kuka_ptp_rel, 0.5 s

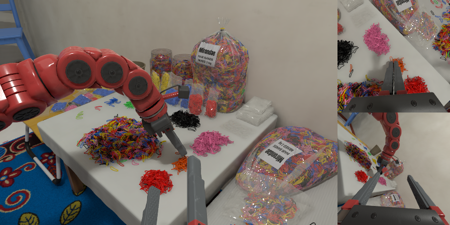R joints 57 -3 -2 29 92 -32 59, 507 -192 180, 77 63 7, 37 -53 76, 80. L joints -53 13 29 14 -131 26 -13, 700 -49 43, 39 -27 -88, -58 -82 0, 2. Torso joints 236. Camera 326 -356 440, 63 59 -51, 68 -73 -1

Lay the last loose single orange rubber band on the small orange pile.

L: PTP_REL {A1 -0.06, A2 -0.03, A3 -0.14, A4 -0.12, A5 -0.16, A6 -0.18, A7 -0.17}
L: GRIP(3.8)
